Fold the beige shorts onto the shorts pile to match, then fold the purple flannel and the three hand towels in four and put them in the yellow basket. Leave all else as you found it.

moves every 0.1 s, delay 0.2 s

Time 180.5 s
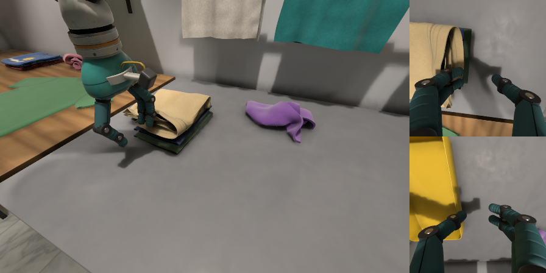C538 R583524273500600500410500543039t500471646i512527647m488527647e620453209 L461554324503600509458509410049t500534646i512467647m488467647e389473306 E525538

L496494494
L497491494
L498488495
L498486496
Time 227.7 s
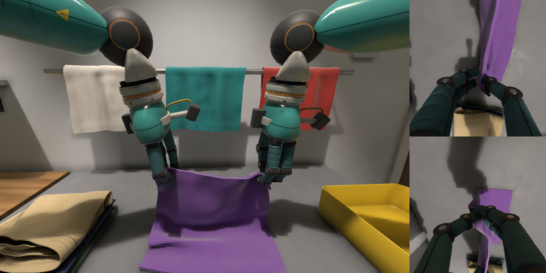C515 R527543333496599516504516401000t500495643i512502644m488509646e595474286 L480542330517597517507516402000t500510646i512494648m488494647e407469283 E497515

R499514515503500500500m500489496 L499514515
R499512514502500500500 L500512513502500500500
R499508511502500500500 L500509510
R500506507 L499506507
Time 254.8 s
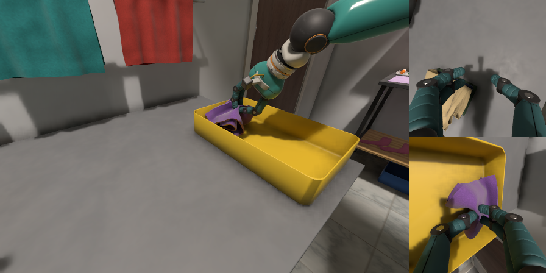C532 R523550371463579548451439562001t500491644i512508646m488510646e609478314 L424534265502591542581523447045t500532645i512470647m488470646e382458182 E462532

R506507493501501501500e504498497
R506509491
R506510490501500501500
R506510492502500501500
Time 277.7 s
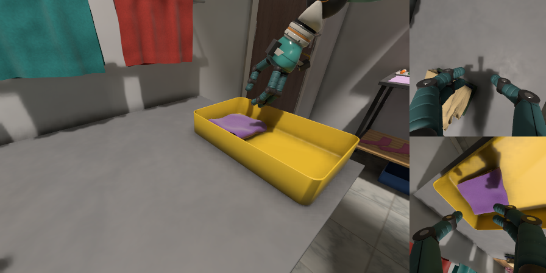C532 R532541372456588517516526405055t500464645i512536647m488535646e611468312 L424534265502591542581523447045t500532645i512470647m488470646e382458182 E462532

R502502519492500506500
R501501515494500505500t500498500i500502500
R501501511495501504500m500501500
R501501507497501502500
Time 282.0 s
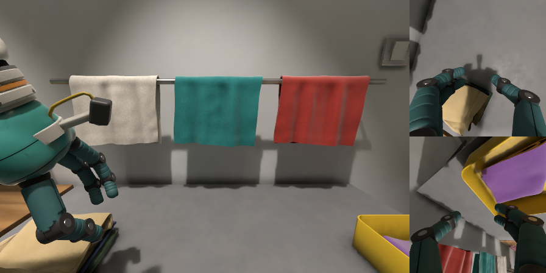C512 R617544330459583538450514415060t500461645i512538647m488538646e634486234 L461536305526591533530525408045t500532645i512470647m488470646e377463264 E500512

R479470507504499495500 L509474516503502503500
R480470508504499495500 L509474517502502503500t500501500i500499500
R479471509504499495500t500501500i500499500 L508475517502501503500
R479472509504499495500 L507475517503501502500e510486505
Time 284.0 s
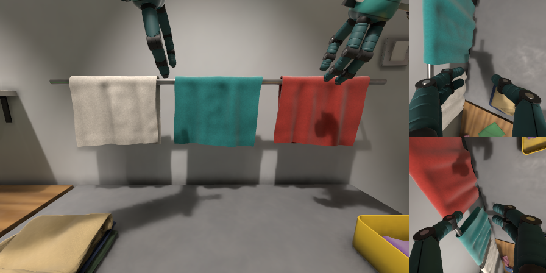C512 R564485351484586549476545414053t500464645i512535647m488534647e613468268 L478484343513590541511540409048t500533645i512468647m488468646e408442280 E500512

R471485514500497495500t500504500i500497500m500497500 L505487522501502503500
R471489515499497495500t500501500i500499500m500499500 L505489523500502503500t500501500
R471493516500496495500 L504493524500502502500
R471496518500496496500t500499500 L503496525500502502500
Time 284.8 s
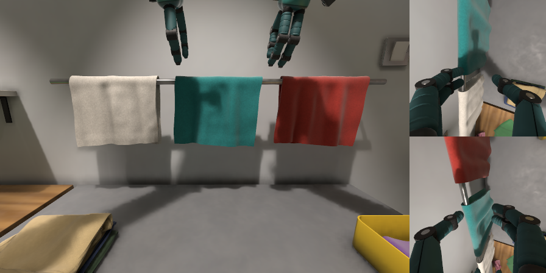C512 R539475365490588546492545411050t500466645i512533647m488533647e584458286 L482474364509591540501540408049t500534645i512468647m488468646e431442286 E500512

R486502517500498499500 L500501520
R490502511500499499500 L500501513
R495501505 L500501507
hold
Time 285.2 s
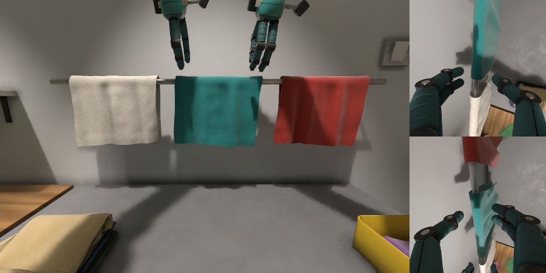C512 R530476375491590544497543410050t500466645i512533647m488533647e568455289 L482475375509591539501540408049t500534645i512468647m488468646e447445287 E500512

hold
hold
hold
hold
R500502501 L500502500
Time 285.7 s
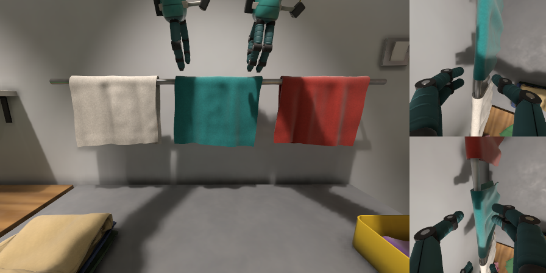C512 R529476375492589544498544410050t500466645i512533647m488533647e565454289 L482475376509591540501540408049t500534645i512468647m488468646e453446286 E500512

R500504502501500500500 L501505501
R500506503502500499500 L501509502501500501500
R501508503502501499500 L503512502
R501510504503501499500 L502514503500500501500
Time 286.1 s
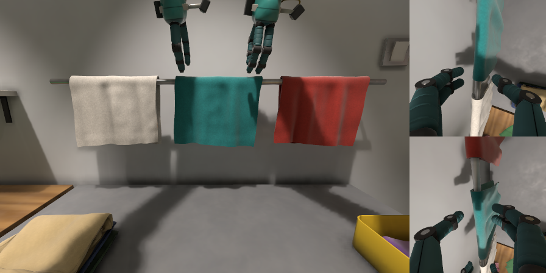C512 R529477376492589544498544410050t500466645i512533647m488533647e566455289 L482476377509591540502540408049t500534645i512468647m488468646e452446287 E500512

R501511505503500499500 L503515503
R502512505503500499500 L504516503500500501500
R501511505503500499500 L503516503
R500510504503500500500 L503515502500499501500
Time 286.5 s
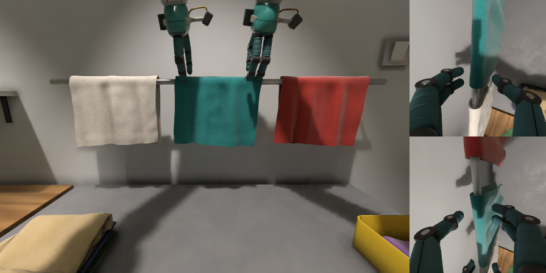C512 R529482378494587548498548412050t500466645i512533647m488533647e568458290 L483483378507591541501541409049t500534645i512468647m488468646e450449288 E500512

R500509503503501500500 L502512502
R501506503 L502509502
R501504502501500499500 L501506502
R500503501 L501503501
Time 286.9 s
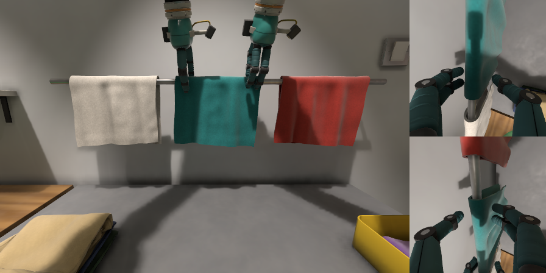C512 R529486380495585552498552415050t500466645i512533647m488533647e570462290 L484489379506591541501541409049t500534645i512468647m488468646e451452289 E500512

hold
hold
hold
R500499500t500501500i500499500m500499500 L500500498t500498500i500501500m500501500
Rt500505499i500496499m500496499 L500500496t500495499i500504499m500504499
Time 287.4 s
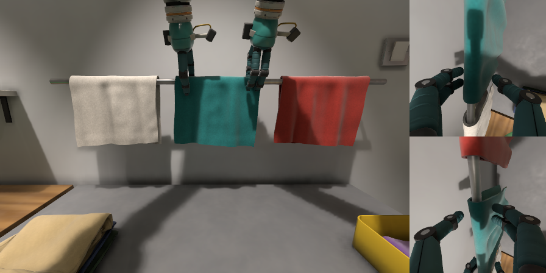C512 R530487380495585553498553415050t500466645i512533647m488533647e571462290 L485491379506591541501541409049t500534645i512468647m488468646e452453289 E500512

Rt500505500i500495500m500495500 L500499496t500498500i500501500m500501500
R500499500t500505500i500495500m500495500 L500499496t500495499i500504499m500504499
R500499500t500504500i500495500m500496500 L500497498t500500501i500501500m500500501
Rt500508500i500495500m500492500 L501495500t500496500i500504500m500504500
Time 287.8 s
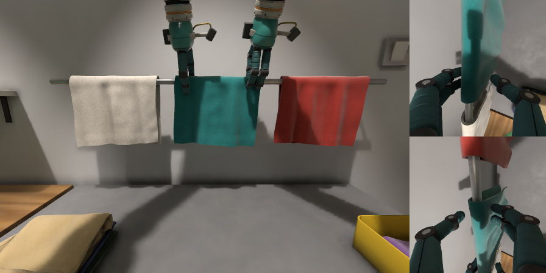C512 R530487380495585553498553415044t500469645i512530646m488530646e571462290 L485490378506591541501541409045t500531645i512469646m488469646e448452289 E500512

Rt500504500i500495500m500495500 L501493500i500504500
Rt500504500i500495500m500496500 L500493501t500496500i500504500m500505500
Rt500504500i500495500m500495500 L500494502t500496500i500505500m500505500
R500500500i500495500 L500495502t500492500i500508500m500509500
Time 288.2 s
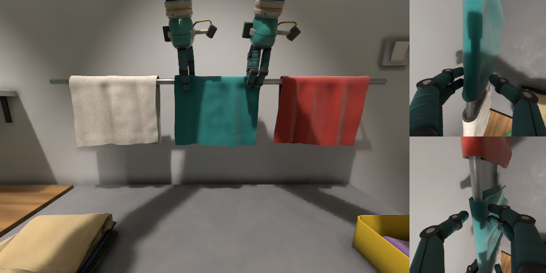C512 R530486380495585553498553415033t500475645i512526647m488525646e570462290 L485489378506591541501541409042t500529645i512470646m488470647e449451289 E500512

R500499499t500504500i500495500m500495500 L500495502t500496500i500510500m500510500
R500498499t500504500i500495500m500495500 L500496501t500493500i500512500
R500497499t500504501i500494500m500495500 L500496500i500505500
R500495498t500504501i500494500m500494500 L500495499t500492501i500506500m500506500
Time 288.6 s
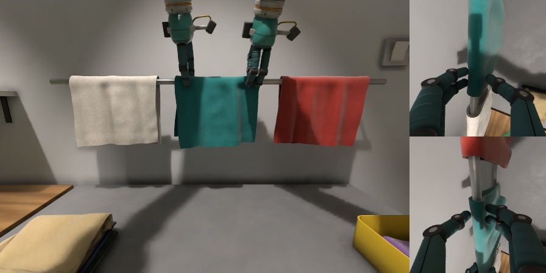C512 R530486380495585553498553415024t500480645i512521647m488520647e571462290 L485486379506591541501541409027t500522645i512477647m488477647e454451288 E500512

R500494497t500505500i500493499m500493499 L500495498t500496500i500506499m500506499
R501495497t500506499i500492499m500493499 L500495497t500495500i500506499m500506499
R501495497t500506499i500492499m500493499 L500494497t500494499i500507499m500507499
R500493496t500506499i500493499m500494499 L500493497i500506500
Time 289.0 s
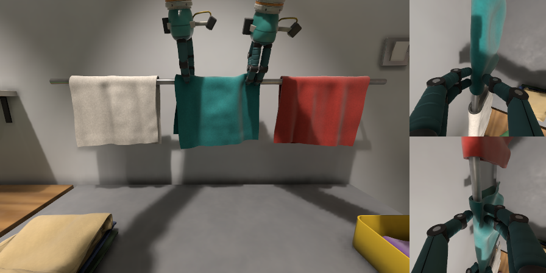C512 R529485379495585553498553415017t500484646i512518648m488517648e571461290 L485484378506591541501541409016t500516646i512482647m488482647e456450287 E500512

R499492496t500505500i500493500m500494500 L500493497t500495500i500505500m500505500
R500493496t500505500i500494500m500493500e503493498 L500493498t500496500i500505500m500505500
R500496497t500506500i500494500 L500496499t500496500i500506499m500505500
Rt500507499i500492499m500492499 Lt500496500i500505500m500505500
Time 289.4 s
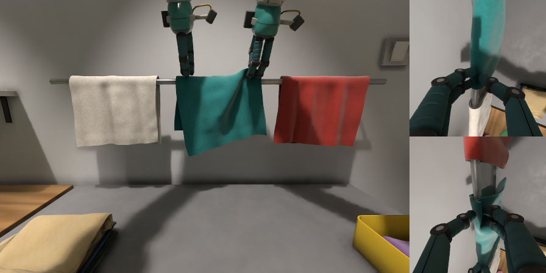C512 R530482377495585553498553415006t500488646i512511647m488512647e572460289 L485481377505591541501541409004t500510645i512489647m488489646e453448287 E500512

R500500500t500503498i500491498m500491498 Lt500496500i500505500m500505500
Rt500502498i500491498m500493498 Lt500498499i500502499m500502499
Rt500509497i500493497m500492497 Lt500494497i500505498m500505498
Rt500514495i500492496m500491496 Lt500492496i500506497m500506497
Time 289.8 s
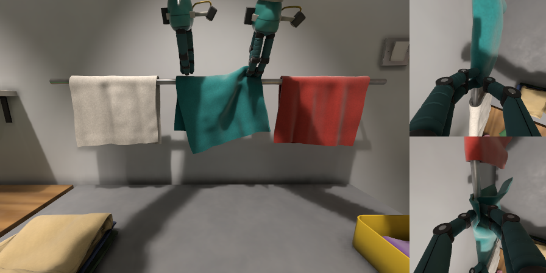C512 R530481377495585553498553415003t500489647i512508649m488510649e573459289 L485480377506591541501541409000t500506645i512495647m488494647e453448287 E500512

Rt500517494i500490495m500489495 Lt500490496i500508497m500507497
Rt500516493 Li500507497
hold
Lt500494497i500506498m500505498
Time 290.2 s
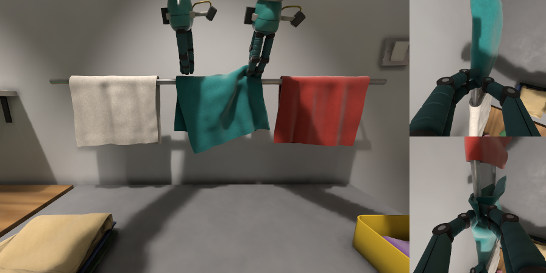C512 R530480377495585553498553415002t500489647i512507648m488509649e573459289 L485480377506591541501541409000t500504644i512496646m488496646e453448287 E500512

Li500505498
hold
Lt500495497
hold
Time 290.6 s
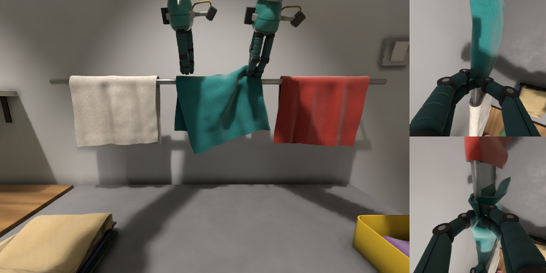C512 R530480377495585553498553415002t500489647i512507648m488509648e573459289 L485480377506591541501541409000t500503645i512496646m488496646e453448287 E500512

Lt500494497
Lt500493497i500506497m500506498
hold
Lm500505498
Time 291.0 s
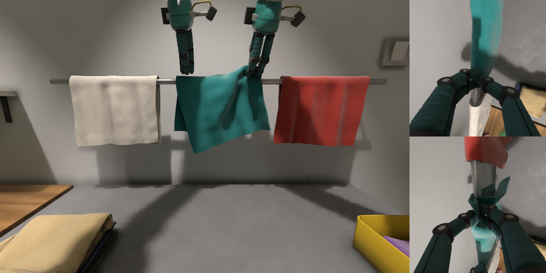C512 R530481377495585553498553415002t500489647i512507648m488509648e573459289 L485480377506591541501541409000t500504644i512496646m488496646e453448287 E500512

Lt500494497i500505498m500504498
Li500504498
hold
Li500505498
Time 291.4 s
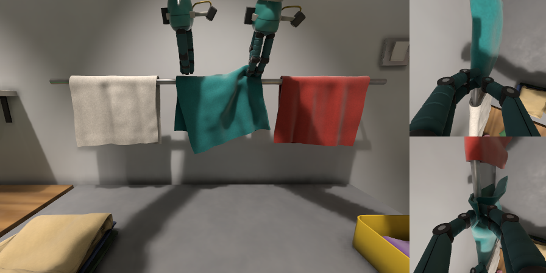C512 R530481377495585553498553415002t500489647i512507648m488509648e573459289 L485480377506591541501541409000t500504645i512497646m488496646e453448287 E500512

Lm500505498
hold
hold
hold
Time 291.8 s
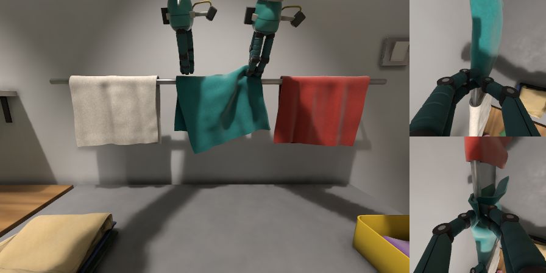C512 R530480377495585553498553415002t500489647i512507648m488509648e573459289 L485480377506591541501541409000t500503645i512496646m488496646e453448287 E500512

hold
hold
hold
hold
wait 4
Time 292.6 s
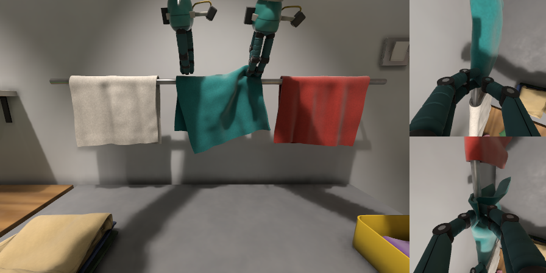C512 R530480377495585553498553415002t500489647i512507648m488509648e573459289 L485480377506591541501541409000t500503645i512496646m488496646e453448287 E500512

hold
hold
hold
hold
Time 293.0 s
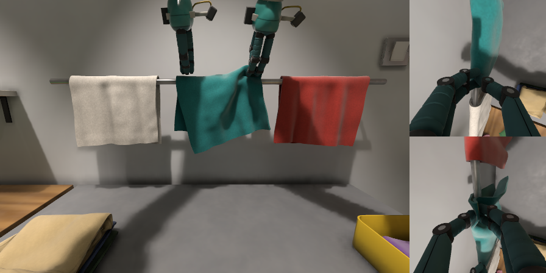C512 R530480377495585553498553415002t500489647i512507648m488509648e573459289 L485480377506591541501541409000t500503645i512496646m488496646e453448287 E500512

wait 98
L500502501t500495498i500504498m500504498
L499504503t500498499i500502499m500501499
L499506504t500510500i500491500m500491500
L500506504t500522500i500481500m500481500
L501506504t500523501i500481500m500476501
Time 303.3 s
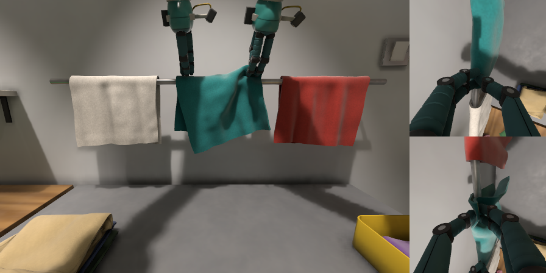C512 R530480377495585553498553415002t500489647i512507648m488509648e573459289 L485481378506591541501541409000t500504645i512496646m488496646e455448287 E500512

L500506503t500519501i500481501e514506498
L500505502e513505498
L500504501i500493500e512504498
Le507502498
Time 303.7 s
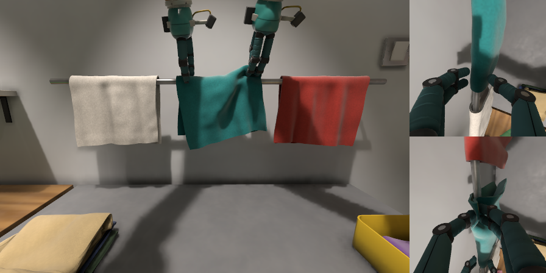C512 R530480377495585553498553415002t500489647i512507648m488509648e573459289 L485483379506591541501541409032t500526645i512478646m488475647e460451286 E500512

hold
hold
hold
hold
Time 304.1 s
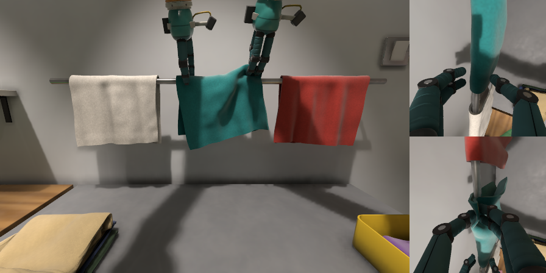C512 R530480377495585553498553415002t500489647i512507648m488509648e573458289 L485484379506591541501541409042t500530646i512471646m488471647e464452286 E500512

hold
hold
hold
hold
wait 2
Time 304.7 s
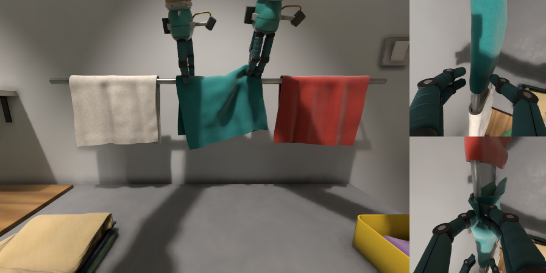C512 R530480377495585553498553415002t500489647i512507648m488509648e573458289 L485484379506591541501541409042t500530646i512471646m488471647e464452286 E500512

L500498504503500501500t500502500i500498500m500498500e477496505
L500499503505500501500e452492510
L499502498505500500500
L499504497504500499500
L501501498504500499500
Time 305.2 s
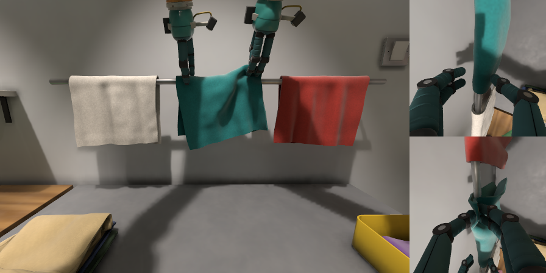C512 R530480377495585553498553415002t500489647i512507648m488509648e572458289 L485484380504589545501545411044t500531646i512470646m488470647e453450287 E500512

L501501499506500500500t500497500i500501500m500502500
L500502500510500500500t500494499i500504500m500505499
L500501501510501500500t500498500i500501500m500502500
L500500502i500501500
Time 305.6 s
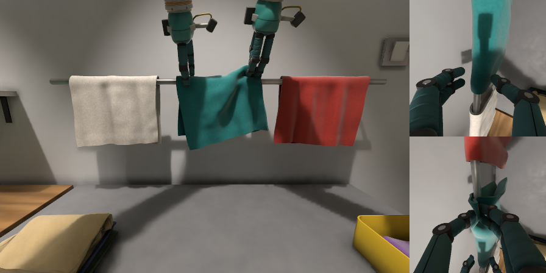C512 R530481377495585553498553415002t500489647i512507648m488509648e572459289 L485485379505586551501551414045t500532646i512470646m488469647e441449289 E500512

L500498503t500502500
L501498503500500500500m500499500
L501498503
L500497501
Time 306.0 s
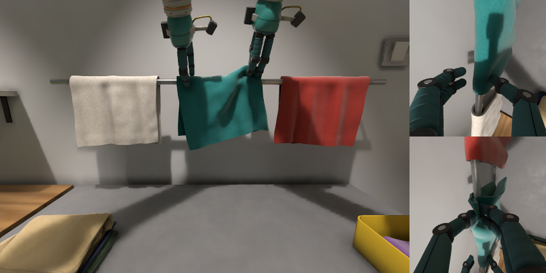C512 R530481377495585553498553415002t500489647i512507648m488509648e573459289 L485485380505581559501559419040t500529646i512471646m488472647e435448288 E500512

L500496499
L500495499
L500496500
L500497500
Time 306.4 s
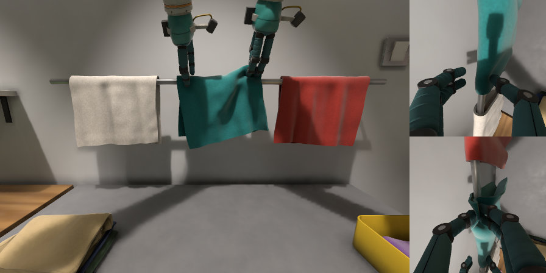C512 R530481377495585553498553415002t500489647i512507648m488509648e573459289 L485484381505581559501559419042t500530645i512471646m488471647e436448288 E500512

L500497500
L500496500
L500497499
L500498497
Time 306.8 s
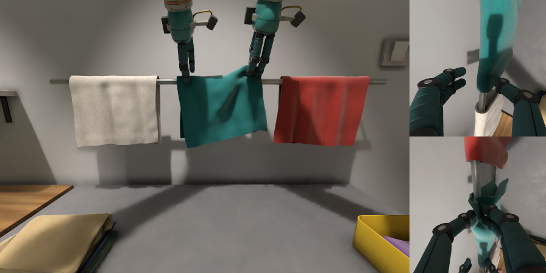C512 R530481377495585553498553415002t500489647i512507648m488509648e573459289 L485482381505581559501559419042t500530645i512471646m488471647e437447288 E500512

L500499495
L499500495
L499503496t500502500i500498500m500498500
L500508499
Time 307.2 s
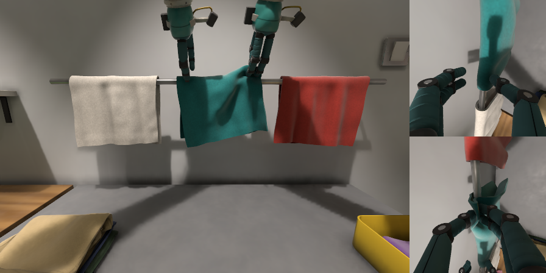C512 R530481377495585553498553415002t500489647i512507648m488509648e573459289 L485481380505581559501559419042t500530645i512471646m488471647e436446288 E500512

L500512501i500498500
L501513502
L500510502
L500505500
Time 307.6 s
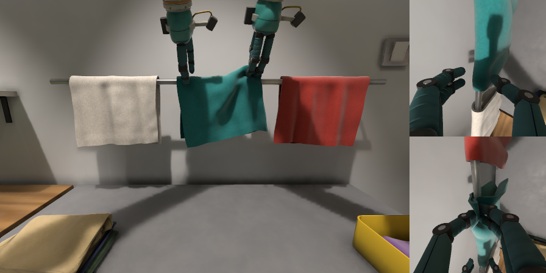C512 R530481377495585553498553415002t500489647i512507648m488509648e573459289 L485484379505581559501559419045t500532645i512470646m488469647e434447288 E500512

hold
hold
hold
hold
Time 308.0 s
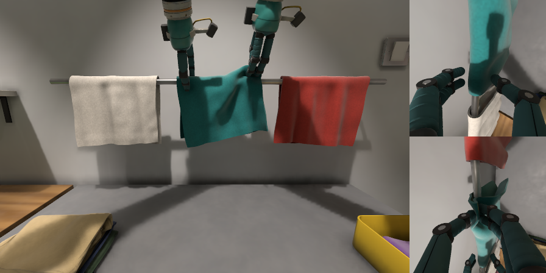C512 R530481377495585553498553415002t500489647i512507648m488509648e573459289 L485487379505581559501559419045t500532645i512469646m488469647e434448288 E500512

hold
hold
hold
hold
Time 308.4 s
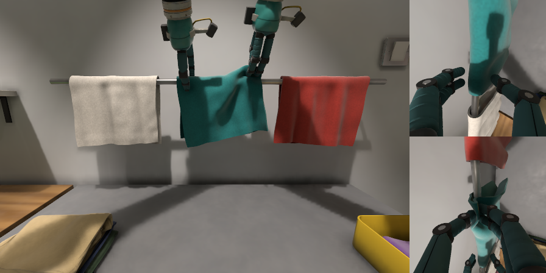C512 R530481377495585553498553415002t500489647i512507648m488509648e573459289 L485487379505581559501559419045t500532645i512469646m488469647e433448288 E500512

hold
hold
hold
hold
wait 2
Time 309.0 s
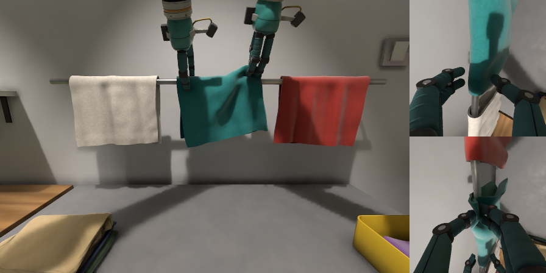C512 R530481377495585553498553415002t500489647i512507648m488509648e573459289 L485487379505581559501559419045t500532645i512469646m488469647e434448288 E500512

hold
L500500501t500497500i500503500m500503500
L501500503i500502500
L501500503i500503500m500503500
L501501502t500495500i500505500m500505500
Lt500499500i500501500m500501500
Lt500495499i500503499m500504499
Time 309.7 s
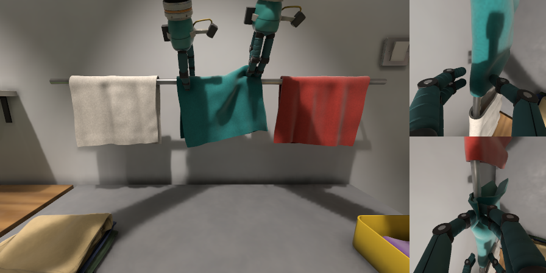C512 R530481377495585553498553415002t500489647i512507648m488509648e573459289 L485487380505581559501559419041t500529645i512471646m488472647e435449288 E500512

Lt500495500i500505500m500505500
Lt500496500i500504500
Lt500496501i500504501m500504501
Lt500499500i500500501m500501500
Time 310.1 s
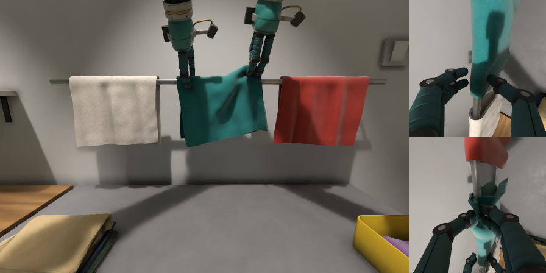C512 R530481377495585553498553415002t500489647i512507648m488509648e573459289 L485487380505581559501559419031t500524645i512476646m488477646e435449289 E500512

Lt500495499i500503499m500503499
Lt500498499i500502499
Lt500495499i500504499m500505499
Lt500496500i500504500m500504500
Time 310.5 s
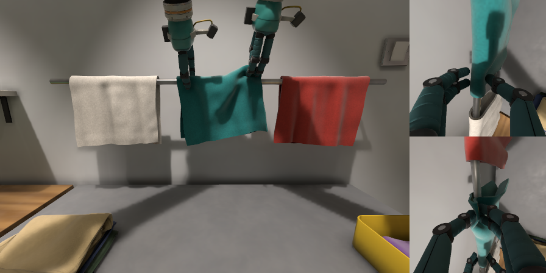C512 R530481377495585553498553415002t500489647i512507648m488509648e573459289 L485487380505581559501559419024t500521645i512479646m488480646e435449289 E500512

Li500503501
Lt500498501i500503501m500504501
Lt500501500i500504500m500505500
L500500501i500506500
Lt500495499i500502499m500503499
Lt500490497i500504498m500505498
Lt500487496i500506497m500507497
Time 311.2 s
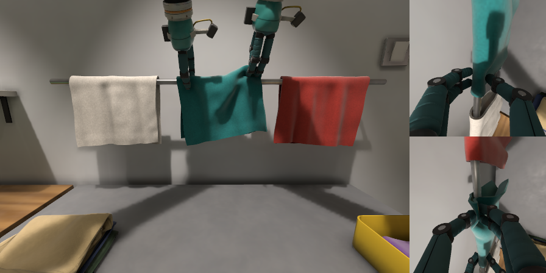C512 R530481377495585553498553415002t500489647i512507648m488509648e573459289 L485487380505581559501559419021t500522646i512484647m488484647e435449289 E500512

Lt500487496i500508497m500508497
hold
L500499500
L500498499
L500497499
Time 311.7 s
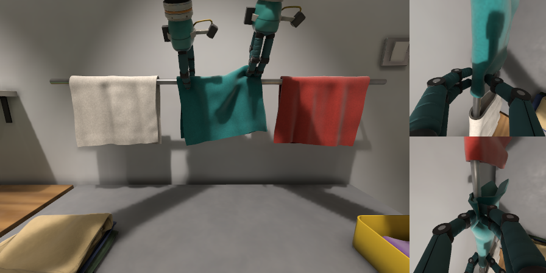C512 R530481377495585553498553415002t500489647i512507648m488509648e573459289 L485487380505581559501559419019t500520646i512484647m488483647e435449289 E500512

L500497498
L500495497
L500495497
L500496497m500508497
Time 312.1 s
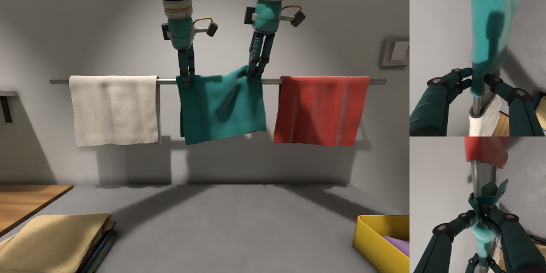C512 R530480377495585553498553415002t500489647i512507648m488509648e573459289 L485486379505581559501559419018t500519646i512484646m488484647e434448288 E500512

L500497498t500491497
L500497498m500506498
L500495497t500494498i500504499
L500493496i500504499
